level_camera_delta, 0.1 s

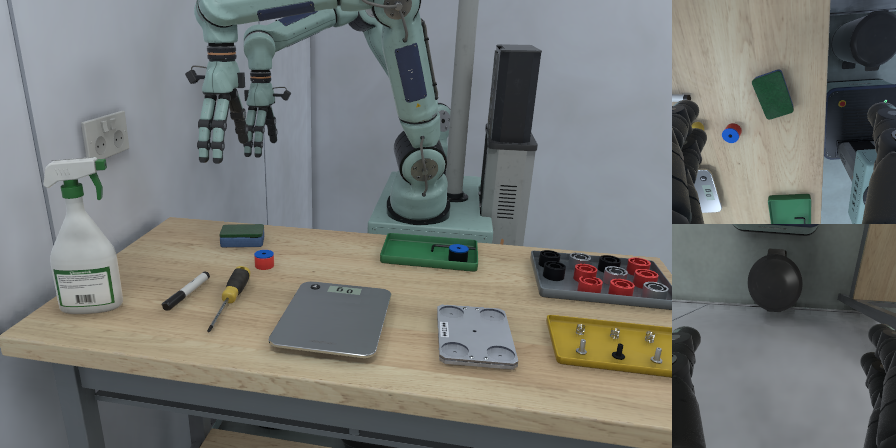R -212 368 1633, 0 100 0, -21 0 -98, 152, tips 0 -92 177, 15 90 178, -15 90 178. L -236 275 1213, 0 100 0, 21 0 98, 152, tips 0 92 177, 15 -91 178, -15 -91 178. Camera 496, 0 36 93, 100 0 0

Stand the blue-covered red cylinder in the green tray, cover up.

R500520500 L500520500
